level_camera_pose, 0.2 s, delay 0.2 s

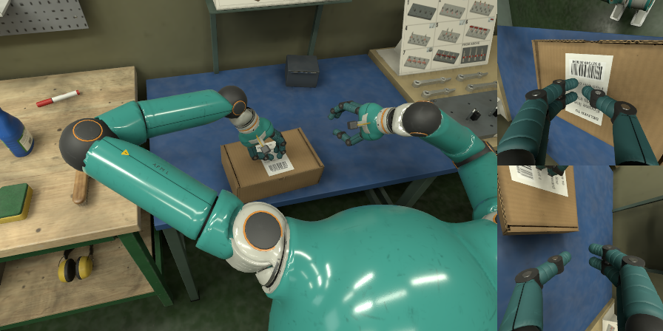R 255 582 618, -48 64 60, -18 -74 65, 26, tips 0 -22 146, 12 21 146, -12 21 147. L 86 656 570, 48 87 11, -82 49 -29, 5, tips 0 11 145, 12 -11 147, -12 -11 147. Base. Camera 1608, 2 78 63, 100 -3 0
R564645405452564560482426565026t500500500i500500500m500500500 L522664392548587511418549471005t500500500i500500500m500500500 B500500500

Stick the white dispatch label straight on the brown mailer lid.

R564646405452564560482426565026m500499500 L522666392548587511418549471009t500504502i500500499m500500499
